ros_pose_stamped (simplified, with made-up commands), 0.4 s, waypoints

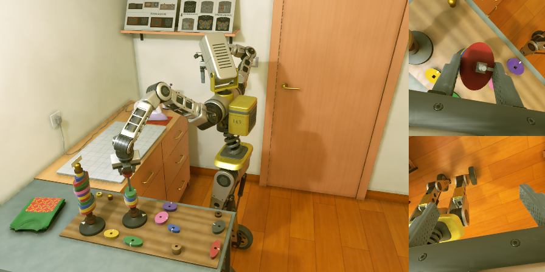R 272 -298 1256, 0 0 -100, 0 -100 0, 110. L 242 615 1127, 33 -35 -88, -74 -68 0, 43. Base. Camera -535 1504 1894, 37 -80 -47, -91 -41 -2
right_pose: {position: {x: 0.2723, y: -0.2976, z: 1.2557}, orientation: {x: -1.000, y: 0.001, z: 0.000, w: 0.001}}
right_gripper: {position: 0.1100}
left_pose: {position: {x: 0.2417, y: 0.6149, z: 1.1275}, orientation: {x: 0.887, y: -0.390, z: 0.227, w: 0.099}}
left_gripper: {position: 0.0429}
base: {forward: 0.0000, left: 0.0000, turn_left: 0.000}

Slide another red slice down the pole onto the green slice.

right_pose: {position: {x: 0.2726, y: -0.2974, z: 1.2558}, orientation: {x: -1.000, y: 0.001, z: 0.000, w: 0.000}}
left_pose: {position: {x: 0.2412, y: 0.6159, z: 1.0891}, orientation: {x: 0.852, y: -0.374, z: 0.336, w: 0.148}}
left_gripper: {position: 0.0418}
